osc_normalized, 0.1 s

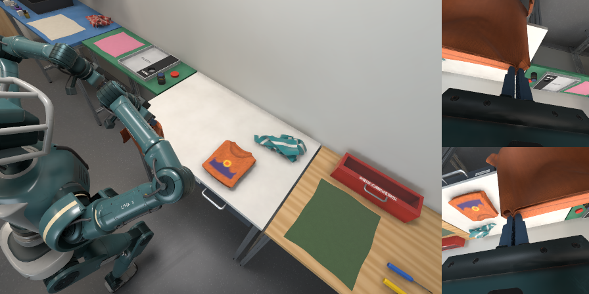R 406 -106 1084, 49 1 -87, 1 100 1, 3. L 404 144 1084, 48 0 -88, 0 100 0, 5. Base. Camera 101 -612 1690, 51 33 -80, 64 -77 9

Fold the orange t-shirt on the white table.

[0.016, -0.001, -0.067, 0.014, 0.038, 0.000, 1.00, 0.016, -0.001, -0.073, -0.014, 0.042, 0.001, 0.88, 0.000, 0.000, 0.000]
